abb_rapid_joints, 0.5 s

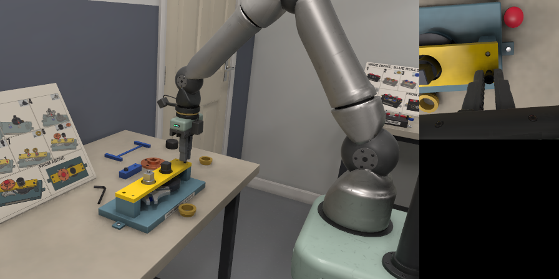R joints 6 27 0 110 0 43 -5, 517 -50 954, 0 0 -100, 0 -100 0, 12. Torso joints 545. Camera 52 833 1360, 38 -86 -33, -90 -43 8
MoveAbsJ [6.0,27.2,0.1,109.9,-0.2,42.9,-5.5], vmax, fine, tool0;
g_MoveTo 11.7;
Set_torso [544.7];

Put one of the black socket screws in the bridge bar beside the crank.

MoveAbsJ [6.0,27.5,0.1,110.0,-0.2,42.7,-5.5], vmax, fine, tool0;
g_MoveTo 8.0;
